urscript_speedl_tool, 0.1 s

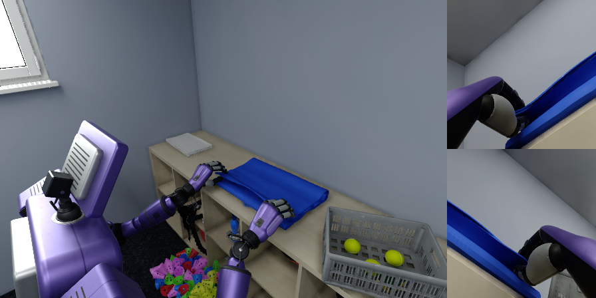R 272 890 1067, 73 35 59, 27 -94 22, 4, tips 29 68 216, 37 100 220, 7 97 219, -22 93 212, -49 97 191. L -39 888 1451, 73 34 60, -26 94 -21, 5, tips 28 -70 215, 36 -101 218, 7 -101 218, -22 -99 213, -48 -103 191. Camera 1757, -2 43 90, 100 4 0

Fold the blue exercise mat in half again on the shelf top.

speedl(in_tool([0.001, -0.001, -0.005, 0.00, 0.00, 0.00]), a=5) # right
rq_move(255) # right
set_thumb([0.000, 0.000, 0.000]) # right
set_index([0.000, 0.000, 0.000]) # right
set_middle([0.000, 0.000, 0.000]) # right
set_ring([0.000, 0.000, 0.000]) # right
set_little([0.000, 0.000, 0.000]) # right
speedl(in_tool([-0.002, 0.003, -0.004, 0.00, 0.00, 0.00]), a=5) # left
rq_move(255) # left
set_thumb([0.000, 0.000, 0.000]) # left
set_index([0.000, 0.000, 0.000]) # left
set_middle([0.000, 0.000, 0.000]) # left
set_ring([0.000, 0.000, 0.000]) # left
set_little([0.000, 0.000, 0.000]) # left
